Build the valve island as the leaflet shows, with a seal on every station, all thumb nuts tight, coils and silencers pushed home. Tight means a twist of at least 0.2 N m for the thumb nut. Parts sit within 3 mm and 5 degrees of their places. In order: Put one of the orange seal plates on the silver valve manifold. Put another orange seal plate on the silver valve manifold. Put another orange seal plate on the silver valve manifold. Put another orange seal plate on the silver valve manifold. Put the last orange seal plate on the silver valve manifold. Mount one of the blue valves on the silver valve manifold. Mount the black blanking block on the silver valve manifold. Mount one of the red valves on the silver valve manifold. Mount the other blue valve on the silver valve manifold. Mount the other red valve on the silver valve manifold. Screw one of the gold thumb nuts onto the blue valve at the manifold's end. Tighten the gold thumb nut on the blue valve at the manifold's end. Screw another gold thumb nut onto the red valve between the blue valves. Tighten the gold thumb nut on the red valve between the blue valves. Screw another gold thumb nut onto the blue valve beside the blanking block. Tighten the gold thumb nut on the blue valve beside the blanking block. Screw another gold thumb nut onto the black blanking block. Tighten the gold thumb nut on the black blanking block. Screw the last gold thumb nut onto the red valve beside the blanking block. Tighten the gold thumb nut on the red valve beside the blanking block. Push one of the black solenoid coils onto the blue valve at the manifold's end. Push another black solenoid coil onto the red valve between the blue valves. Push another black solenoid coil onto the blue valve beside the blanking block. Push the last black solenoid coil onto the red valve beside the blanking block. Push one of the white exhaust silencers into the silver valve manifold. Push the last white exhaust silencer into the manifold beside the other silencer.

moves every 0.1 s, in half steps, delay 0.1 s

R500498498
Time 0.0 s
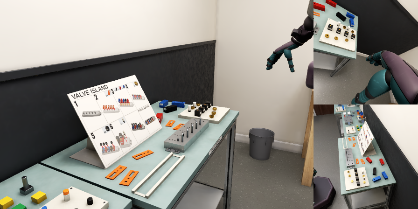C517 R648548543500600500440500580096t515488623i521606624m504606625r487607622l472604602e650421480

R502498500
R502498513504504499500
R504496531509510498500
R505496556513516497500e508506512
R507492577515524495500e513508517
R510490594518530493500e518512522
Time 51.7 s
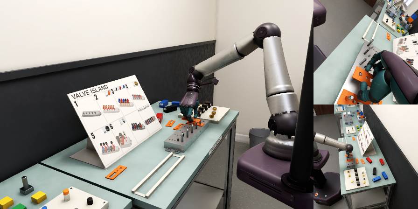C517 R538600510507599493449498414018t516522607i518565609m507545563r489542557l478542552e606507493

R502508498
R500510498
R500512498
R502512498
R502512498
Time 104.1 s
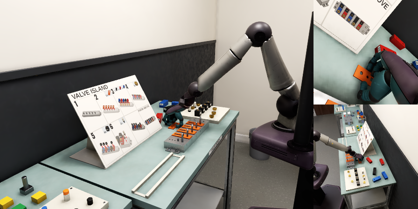C517 R517619536500600500413500550018t516523606i517568607m507543574r490541566l479539560e601506501

Rt501501500i500500501
R502498498t500502499i500498499l500500499
Rt500503499i500497499m500500498r500500498l500500498
Rt500504499i500496499m500500497r500500497l500500497
Ri501495499m500500497
R502500500i501494498m500500497r500500497l501501498
Rt500504498m500500497r500500497l501501498
hold
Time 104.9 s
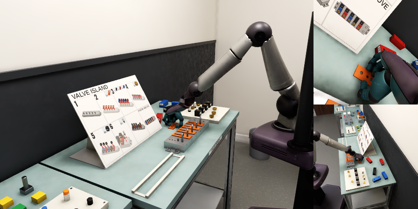C517 R517619536500600500413500550016t517525607i517567608m507544569r491541562l479540556e602506501

Rt500506498i501492498m500500497r499500497l500500498
hold
Ri501492497m500500497r500501497l500500498
hold
Rm500500497r500501498l500501498
R502498500t501508497i502490496m500501498r499501498l500501498
R502494500t501509497
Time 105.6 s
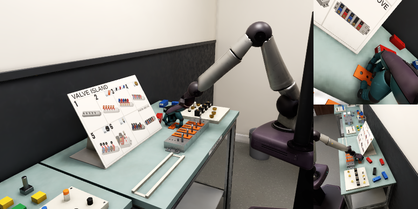C517 R517618536500600500413500550016t517525607i517567608m507544565r490541557l479541553e602506501

R502480500m500501499r500501499
R502458498t500509496r500501499
R504434489502492500500
R504414472502480500500
R505408446500458500500
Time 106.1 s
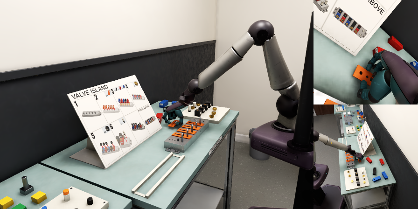C517 R517612535500600500413500548016t517525607i518567608m507545563r490543556l478541551e608502502

R505408415498434500500
R507422387498414500500
R506442369498400502500
R506464358498392502500
R507482355496388501500
